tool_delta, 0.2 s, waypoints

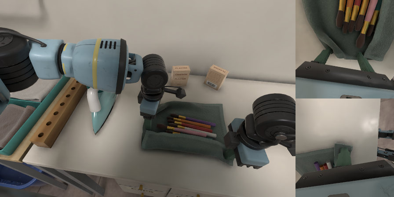R 247 440 157, 0 100 0, -15 0 -99, 0. L 16 442 302, 1 100 2, -30 2 -95, 79. Base. Head 9 49. Camera 1278, 0 75 66, 100 0 0

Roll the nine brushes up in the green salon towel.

R500501503500500500500 L498495502499500495507 B500500500 E501500
